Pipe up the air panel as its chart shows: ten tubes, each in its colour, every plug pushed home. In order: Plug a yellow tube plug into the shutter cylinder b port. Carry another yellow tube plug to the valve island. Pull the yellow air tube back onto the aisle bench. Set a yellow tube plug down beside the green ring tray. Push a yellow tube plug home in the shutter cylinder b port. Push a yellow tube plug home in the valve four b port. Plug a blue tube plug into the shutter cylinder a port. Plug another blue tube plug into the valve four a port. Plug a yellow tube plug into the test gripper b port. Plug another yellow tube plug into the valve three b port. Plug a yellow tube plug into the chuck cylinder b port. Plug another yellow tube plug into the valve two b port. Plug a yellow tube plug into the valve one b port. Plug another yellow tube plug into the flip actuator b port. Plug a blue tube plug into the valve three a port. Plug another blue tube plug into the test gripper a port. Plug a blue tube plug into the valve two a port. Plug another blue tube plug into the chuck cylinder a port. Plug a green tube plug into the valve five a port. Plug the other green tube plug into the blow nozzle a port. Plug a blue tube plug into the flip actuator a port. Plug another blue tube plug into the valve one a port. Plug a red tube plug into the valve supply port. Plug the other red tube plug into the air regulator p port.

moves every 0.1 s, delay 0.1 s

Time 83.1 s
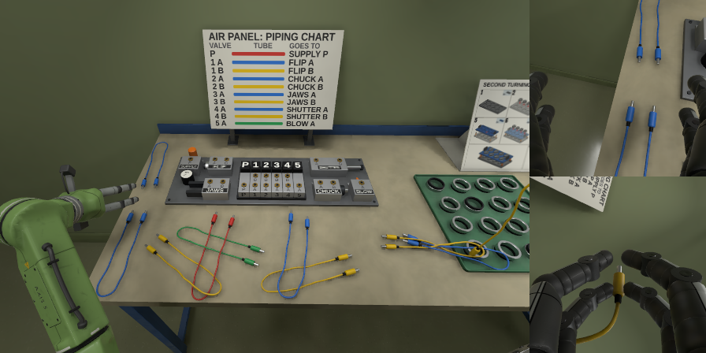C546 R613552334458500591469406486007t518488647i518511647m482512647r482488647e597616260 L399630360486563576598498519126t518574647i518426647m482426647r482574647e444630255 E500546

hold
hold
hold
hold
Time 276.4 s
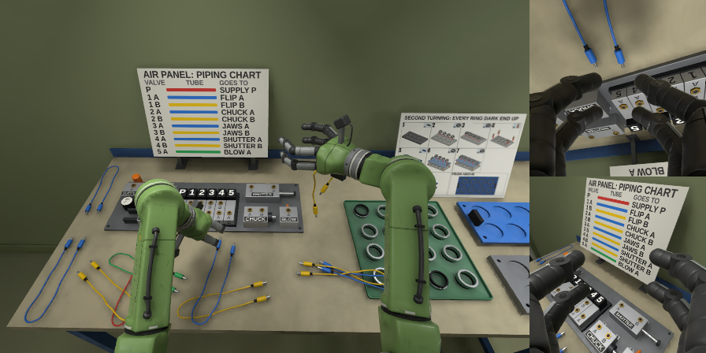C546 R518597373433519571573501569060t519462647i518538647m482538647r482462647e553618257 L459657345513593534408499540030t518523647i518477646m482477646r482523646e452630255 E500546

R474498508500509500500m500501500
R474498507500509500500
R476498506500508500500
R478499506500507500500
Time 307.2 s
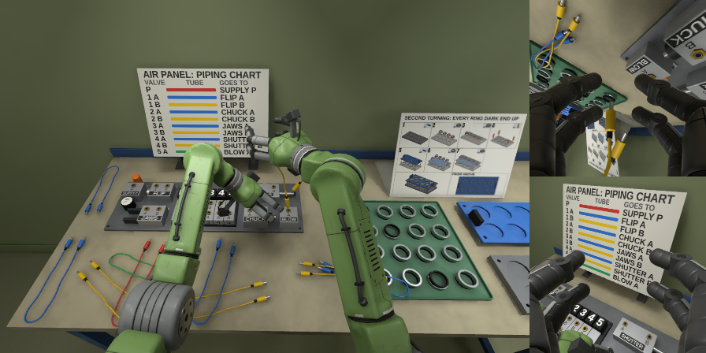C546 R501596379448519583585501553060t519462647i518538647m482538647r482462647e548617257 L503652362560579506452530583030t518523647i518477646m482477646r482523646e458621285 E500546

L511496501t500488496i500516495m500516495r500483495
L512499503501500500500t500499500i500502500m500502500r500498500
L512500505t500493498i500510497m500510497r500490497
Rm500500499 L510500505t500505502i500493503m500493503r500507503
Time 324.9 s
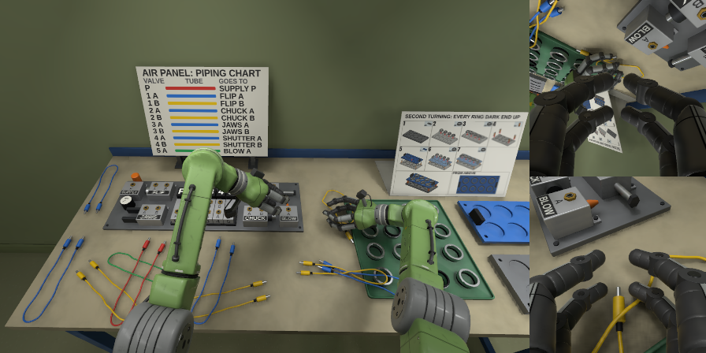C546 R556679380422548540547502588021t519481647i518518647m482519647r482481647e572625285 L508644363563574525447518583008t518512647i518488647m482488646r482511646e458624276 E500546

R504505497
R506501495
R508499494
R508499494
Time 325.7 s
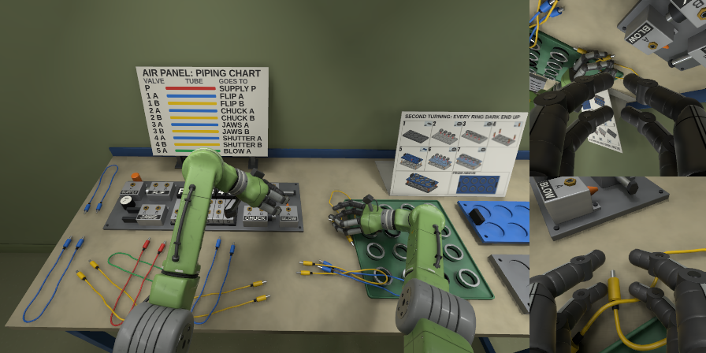C546 R560681377422548540547501588021t519481647i518518647m482519647r482481647e574626285 L508644363563573525447518583008t518512647i518488647m482488646r482511646e458624276 E500546

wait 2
R501499495e502494501 Le500495499
R503499493t500504500i500497500m500497500r500504500
R502500494t500506500i500494500m500495500r500506500
Rt500506500m500495500
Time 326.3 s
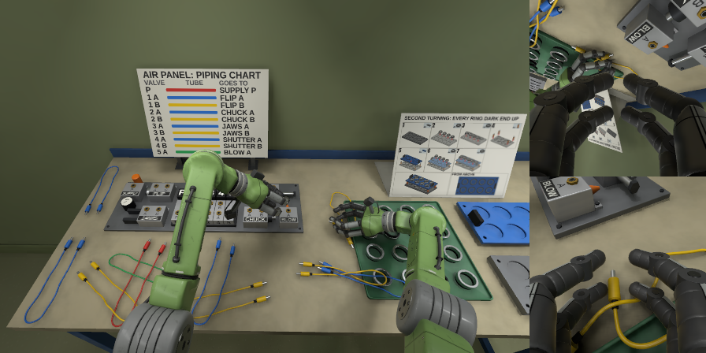C546 R561682376422548540547501588020t519482647i518518647m482519647r482482647e574626284 L508646363563573525447518583008t518512647i518488647m482488646r482511646e458625276 E500546

Rt500502499i500498499m500497499r500502499
Rt500505498i500494497m500493497r500508497
Rt500501500i500499500m500495500r500503500
Rm500496500r500503500
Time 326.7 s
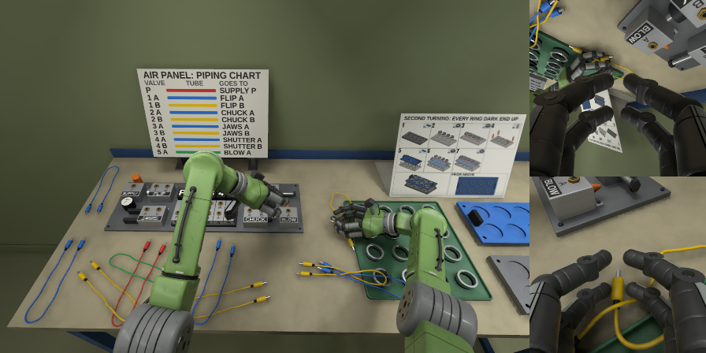C546 R561682376422548540547501588008t519488646i518512646m482515646r482486646e574626284 L508646363563573525447518583008t518512647i518488647m482488646r482511646e458625276 E500546

hold
Rm500496500
hold
R499499499m500496499r500503499 Lt500502499i500498499m500497500r500503500
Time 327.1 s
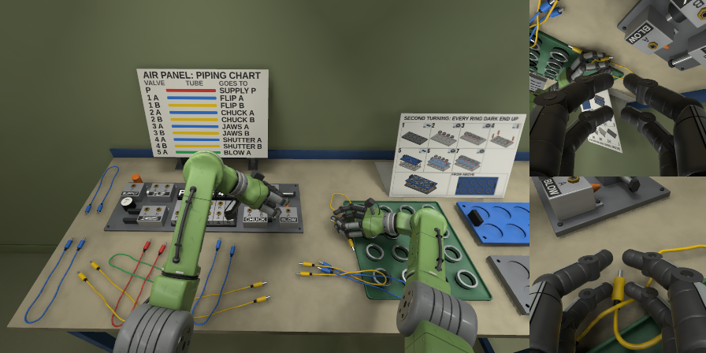C546 R561682376422548540547501588008t519488647i518512647m482513647r482487647e574626284 L508646363563574525447518583008t518512647i518488647m482488646r482511646e458625276 E500546

R498495499 L496499499501500501500t500508499i500492499m500492500r500509500
R498490499500500501500 L491499498501500502500t500510500i500489500m500489500r500511500
R497483500501500502500r500504499 L487499497500499503500
R497478500502499503500m500496498 L484500496500499504500
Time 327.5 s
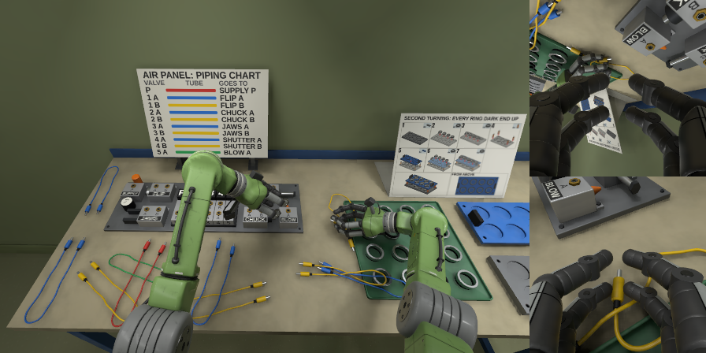C546 R561680375422547540547502588008t519488647i518512647m482513647r482487647e573625283 L505646362562575525447516583024t518521646i518480647m482480646r482520646e457625275 E500546

R496475499503499504500 L482501495500499504500
R495475499504499505500 L481502495500499505500
R493476498506499506500 L480502496500500505500
R491477497508499507500m500499500r500501499 L480502496500500505500
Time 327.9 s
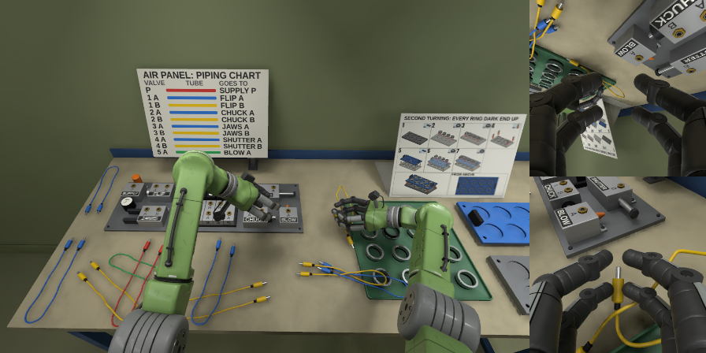C546 R560671376419542541546501589008t519488647i518512647m482510646r482489647e573624282 L499646361557578526445513582029t518522647i518477647m482477647r482523646e456625274 E500546

R490477496510498507500m500502501r500499500 L481503495500499505500
R490477496511498507500r500498501 L481504495500499505500
R490478495511498507500 L481504495500499505500
R489478495511498507500r500499500 L481504495500500505500
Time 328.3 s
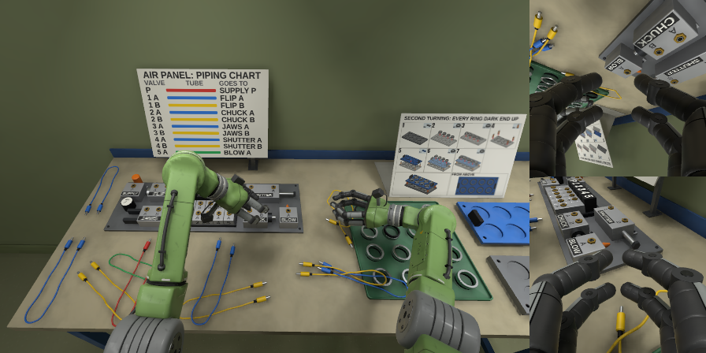C546 R556661375415529544544493589008t519488647i518512647m482511646r482489646e572625279 L491648360551582527443509582029t518523647i518477647m482477647r482523646e454625272 E500546

R488478495510498505500m500501500 L481505495500500505500
R488478495509498503500 L481506494499500505500
R488477494509498502500 L482505494499499504500
R487477494509498501500 L482505494499499504500
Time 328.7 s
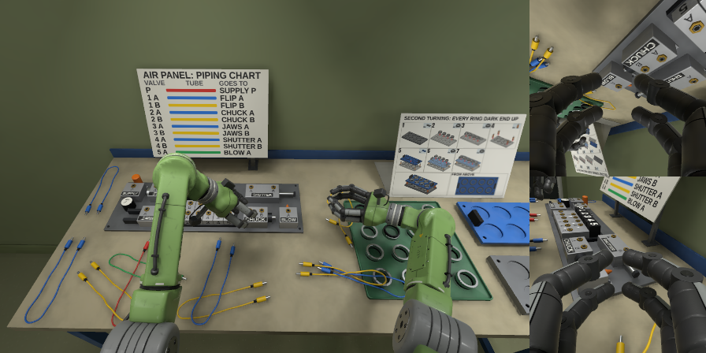C546 R551652373412516545543484589008t519488647i518512647m482512647r482489646e569626276 L483650358545585527442505582029t518523647i518477647m482477647r482523646e453625270 E500546

R487478493510499500500 L482506494499500504500
R488479492510499500500 L483507493499500505500
R488479492510499500500 L483508493499500504500
R487479492511499499500 L484508493499500504500
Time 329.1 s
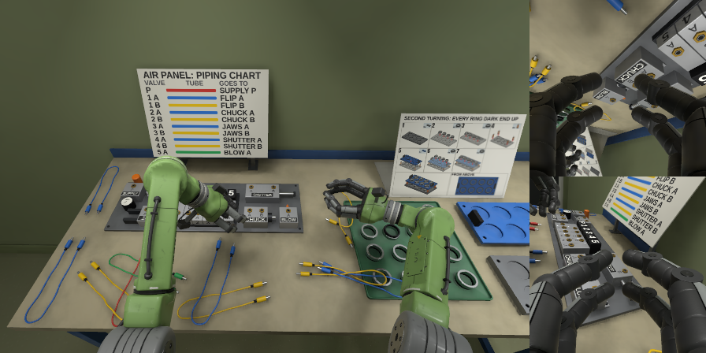C546 R547643371412510546542472586008t519488647i518512647m482512647r482489646e566627271 L475652356540588526442503581029t518523647i518477647m482477647r482523646e452625268 E500546

R486480492511499498500 L485509494499500504500
R486479492510499498500 L485510494499499504500
R486480492510500498500 L485512493499499503500
R485480492511500497500 L486512492499500503500
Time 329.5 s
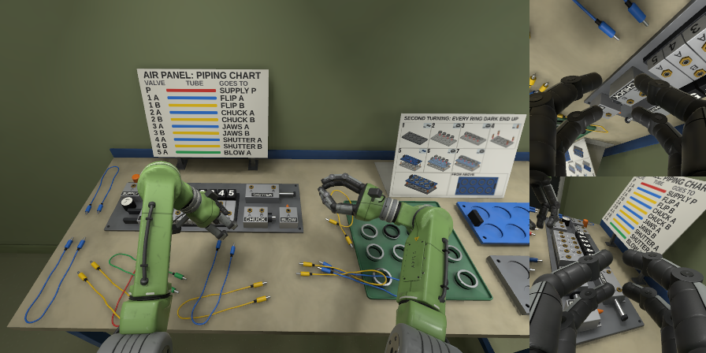C546 R541634368411506546540458582008t519488647i518512647m482512647r482489646e563628267 L469656354535590525441501581029t518523647i518477647m482477647r482523646e451626266 E500546

R484481493510500497500 L487512492499500503500
R484481494509500496500 L487512493499500503500
R483483494509499496500 L488512494499500503500
R481483495509499496500 L490511494499500503500
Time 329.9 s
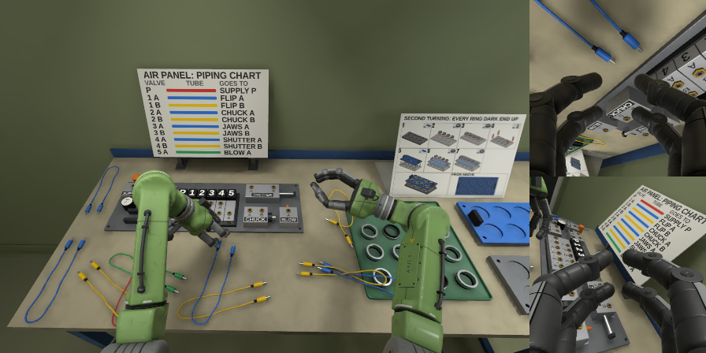C546 R535626365412504547538445575008t519488647i518512647m482512647r482489646e559628262 L463661351531592523441500581029t518523647i518477647m482477647r482523646e451628264 E500546

R481484495508500496500 L492508495
R480484495508500495500 L494506496
R480484495508500495500 L497503497
R480485495508500496500 L499501498500500501500
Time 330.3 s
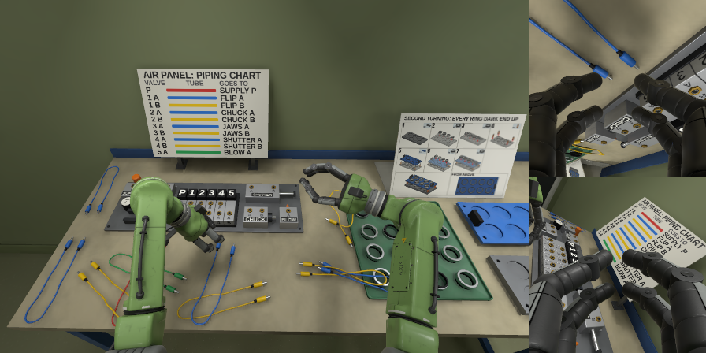C546 R527619363412504547533434567008t519488647i518512647m482512647r482489646e557628259 L459665349529593522441499581029t518523647i518477647m482477647r482523646e450630262 E500546

R481485495508500496500 L500499499
R480485495508500495500
R479486496508500495500
R479486496507500496500
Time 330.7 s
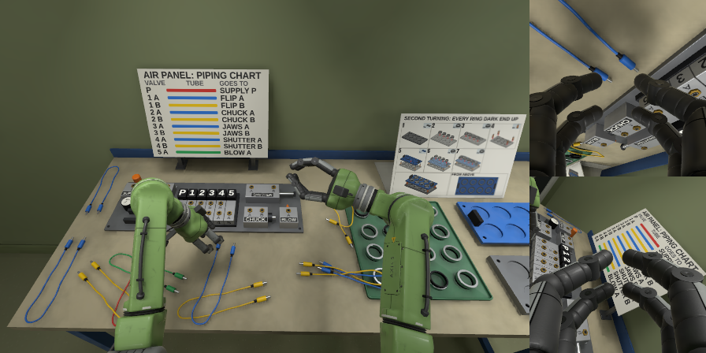C546 R518613362412505548528425559008t519488647i518512647m482512647r482489646e555628257 L459666349528593522441499581029t518523647i518477647m482477647r482523646e450630262 E500546

R479487496507500496500
R478488496507500495500
R477488496507500495500
R477488496506500496500
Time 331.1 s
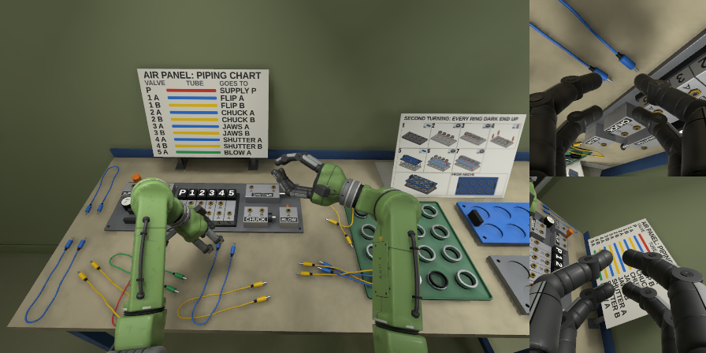C546 R509608361413506549523417551008t519488647i518512647m482512647r482489646e553628255 L459666349528593522441499581029t518523647i518477647m482477647r482523646e450630262 E500546

R478489496506500496500
R478489496506500495500
R477490497506500495500
R477491497506500495500
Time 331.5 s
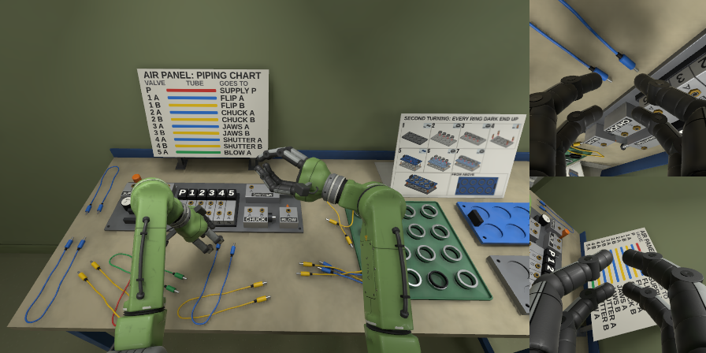C546 R500604360413507549517412544008t519488647i518512647m482512647r482489646e551628255 L459666349528593522441499581029t518523647i518477647m482477647r482523646e450630262 E500546

R479492498505500495500e497495502
R481493498504500496500
R484494498503500497500
R489496498502500498500
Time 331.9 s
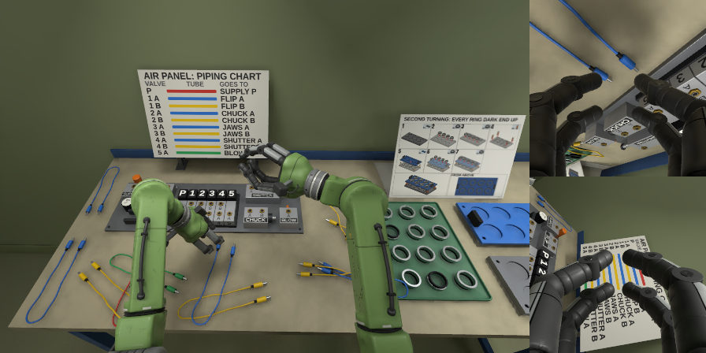C546 R491602359414510550511408537008t519488647i518512647m482512647r482489646e550627255 L459666349528593522441499581029t518523647i518477647m482477647r482523646e451630262 E500546

R494497499502500499500
R498499499501500499500
hold
hold
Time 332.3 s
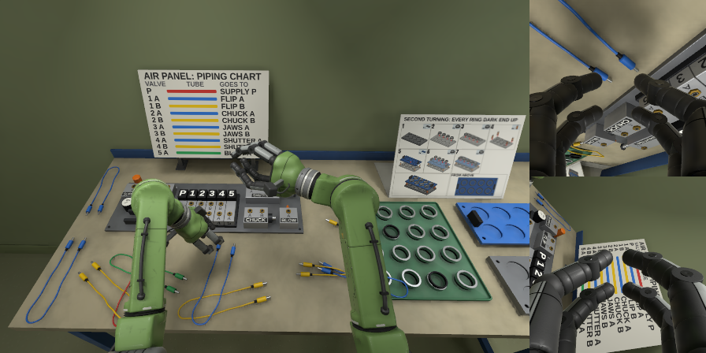C546 R487601359414510550509407535008t519488647i518512647m482512647r482489646e550627256 L459666349528593522441499581029t518523647i518477647m482477647r482523646e451630262 E500546

hold
hold
R506503500497500501500t500495500i500505500m500505500r500494500
R511507501493500502500t500493500i500506500m500507500r500493500
R517512503489500502500
